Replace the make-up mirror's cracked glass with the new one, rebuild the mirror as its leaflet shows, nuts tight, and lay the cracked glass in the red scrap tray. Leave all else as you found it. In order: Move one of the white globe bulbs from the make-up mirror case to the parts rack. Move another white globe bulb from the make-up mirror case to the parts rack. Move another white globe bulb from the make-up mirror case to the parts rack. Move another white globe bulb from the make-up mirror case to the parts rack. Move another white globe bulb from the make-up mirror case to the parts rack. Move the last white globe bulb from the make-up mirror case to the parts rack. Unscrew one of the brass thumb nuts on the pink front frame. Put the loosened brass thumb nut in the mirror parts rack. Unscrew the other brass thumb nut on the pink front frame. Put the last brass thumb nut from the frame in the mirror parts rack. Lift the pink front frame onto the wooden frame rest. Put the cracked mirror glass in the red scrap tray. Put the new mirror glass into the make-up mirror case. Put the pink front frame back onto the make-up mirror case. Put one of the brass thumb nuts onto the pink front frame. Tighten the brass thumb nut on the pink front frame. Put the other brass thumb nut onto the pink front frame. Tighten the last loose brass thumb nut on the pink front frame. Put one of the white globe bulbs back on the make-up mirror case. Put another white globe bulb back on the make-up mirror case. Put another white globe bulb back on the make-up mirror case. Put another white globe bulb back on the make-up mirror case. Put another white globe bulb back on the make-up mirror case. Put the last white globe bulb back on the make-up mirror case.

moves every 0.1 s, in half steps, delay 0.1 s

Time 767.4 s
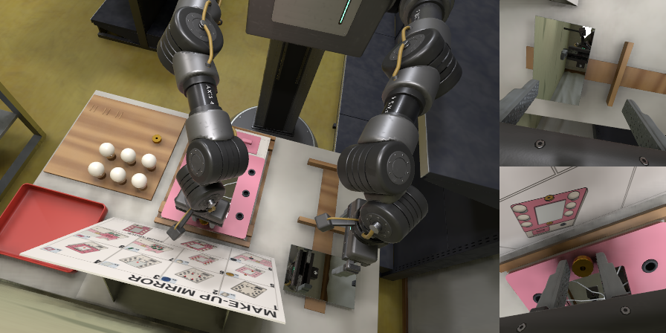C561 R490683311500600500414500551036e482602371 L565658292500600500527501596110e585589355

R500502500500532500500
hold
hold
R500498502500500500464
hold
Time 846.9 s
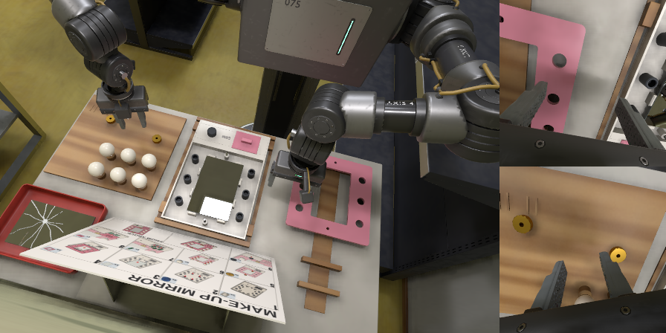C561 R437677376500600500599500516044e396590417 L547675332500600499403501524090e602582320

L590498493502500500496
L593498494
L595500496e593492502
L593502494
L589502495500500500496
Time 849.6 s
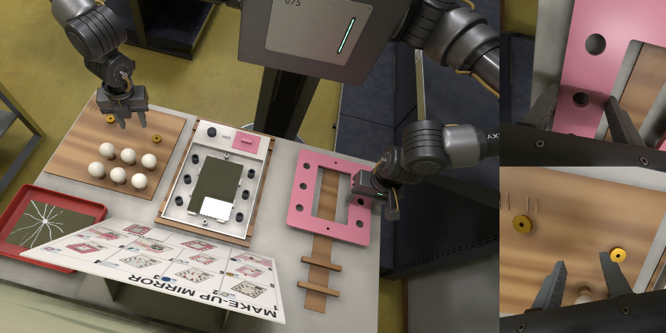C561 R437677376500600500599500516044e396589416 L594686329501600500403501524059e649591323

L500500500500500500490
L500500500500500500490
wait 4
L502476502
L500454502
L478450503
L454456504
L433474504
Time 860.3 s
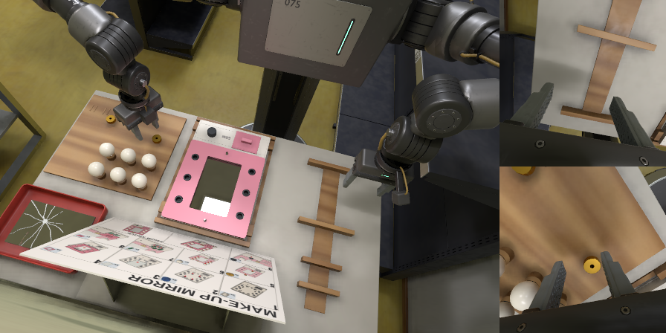C561 R446682374500600501562499579047e400590405 L585662328501600500403501524074e642571327

R515508495500466500500e509496477
R515508495500466500500 Le500494502
R514508497500468500500
R512510497500468500500
R510512498500468500500
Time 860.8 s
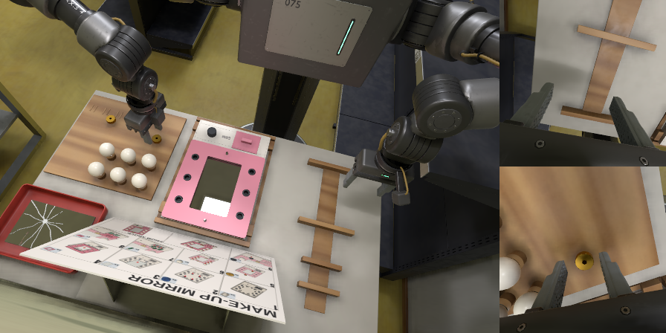C561 R450684373500600501534499594043e402590399 L585662328501600500403501524074e642570327

R508514498500472500500
R506516499500478500500
R502518500
R500518502500496500500
R498512502
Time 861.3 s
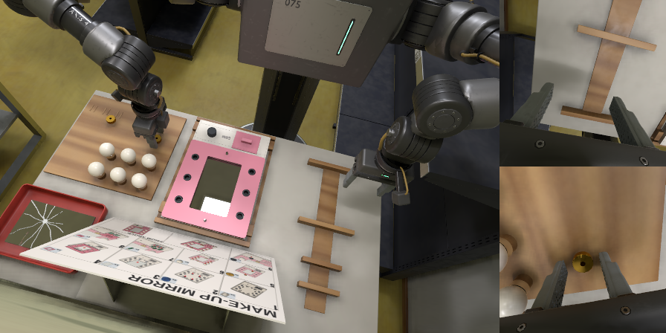C561 R451689373500600501518499598043e403593396 L585662328501600500403501524074e642570327

hold
hold
hold
R500498500500500500495
hold
R500498500
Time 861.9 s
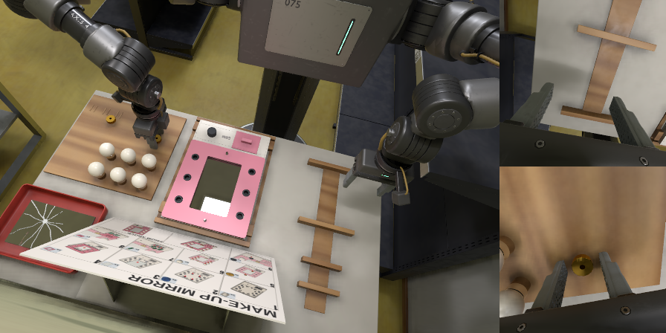C561 R451689373499600501518499598038e402593396 L585662328501600500403501524074e642570327

hold
R500500500500500500496
R500500500
hold
R500498500
hold
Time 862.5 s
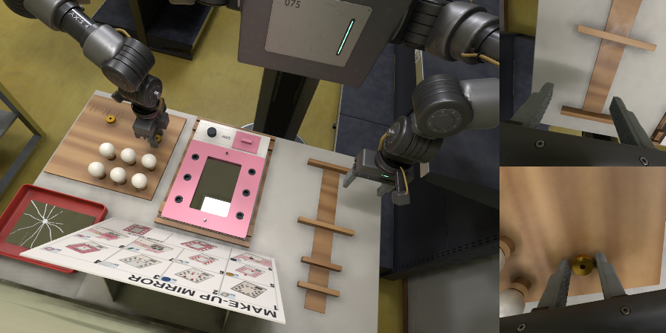C561 R451689373500600501518499598034e402593396 L585662328501600500403501524074e642570327

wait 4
R498502500
hold
hold
hold
R500500500500500500497
R498500500500500500466
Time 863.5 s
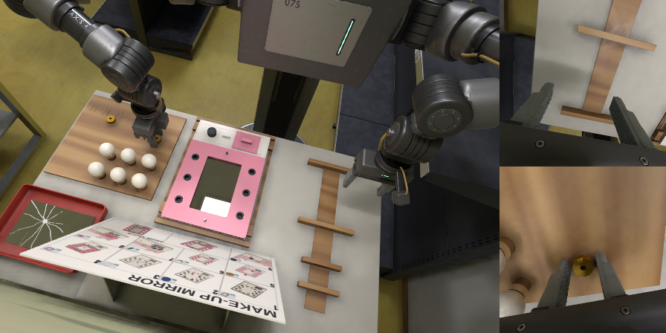C561 R451689373500600501518499598034e402593397 L585662328501600500403501524074e642570327

hold
hold
hold
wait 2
R502482500
R504464499
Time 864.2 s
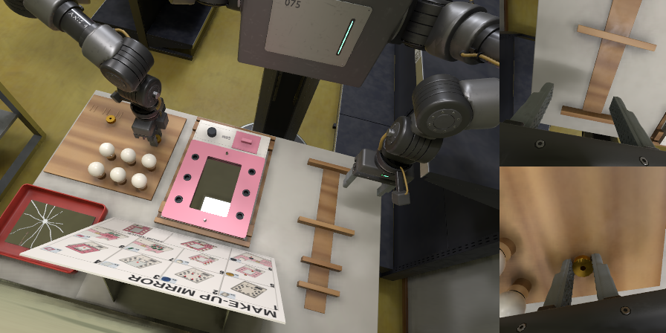C561 R450689373500600501518499598025e402593397 L585662328501600500403501524074e642570327

R506458499500488500500
R512462497500474500500e506470499
R520468496500466500500
R529474494500464500500
R537482492500464500500
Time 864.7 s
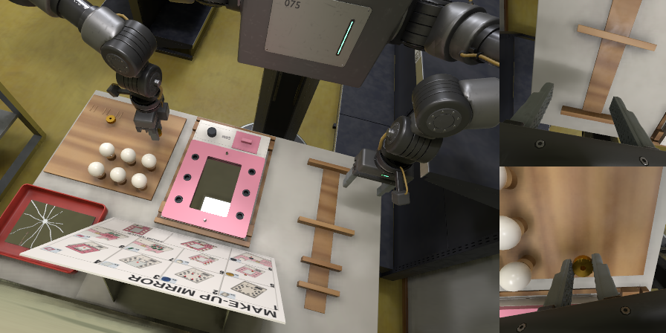C561 R454679372499600500499500600025e405585395 L585662328501600500403501524074e642570327

R539490492500464500500e527478455
R541496491500464500500e542452450
R541498491502464498500e561418444
R539498492502466500500e574412445
R539498490500466500500e573432451
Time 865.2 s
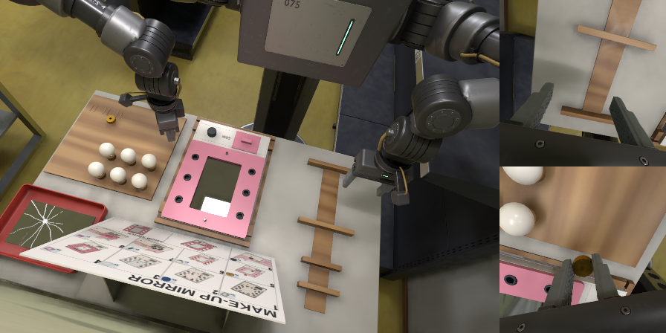C561 R464677370499600501465499594025e419570380 L585662328501600500403501524074e642569327

R539500492500464500500e562458458
R539498492500464498500e549476463
R537498492500464498500
R537498492500464500500e526508470
R539500492500464500500e520520471
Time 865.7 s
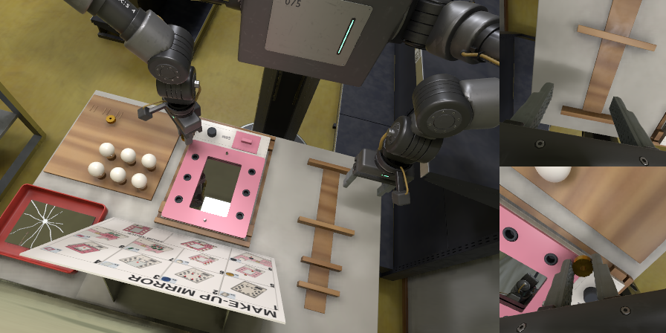C561 R475677367499600500436499577025e432565370 L585662328501600500403501524074e642570327

R541500491500464500500e520524469
R539500492500464500500e520524471
R540500493500466500500
R539500492500466498500
R541498489500464498500
